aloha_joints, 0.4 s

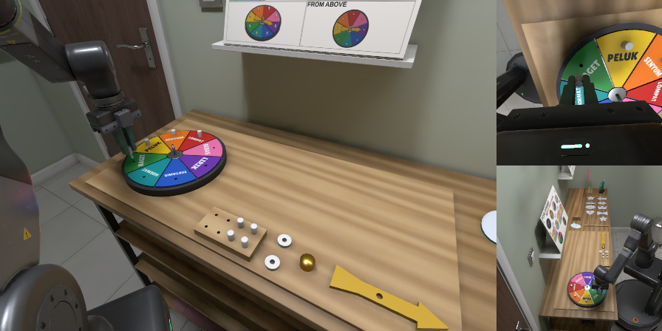R joints -86 41 85 0 54 -39, 163 500 88, 0 -1 -100, 82 57 0, 12. Torso joints 405. Base. Camera 241 -153 444, 30 73 -61, 91 -41 -5
[-1.495, 0.712, 1.484, -0.003, 0.951, -0.681, 0.11, 0.405, 0.000, 0.000, 0.000]

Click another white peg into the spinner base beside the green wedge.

[-1.503, 0.738, 1.451, 0.001, 0.952, -0.675, 0.00, 0.405, 0.000, 0.000, 0.000]
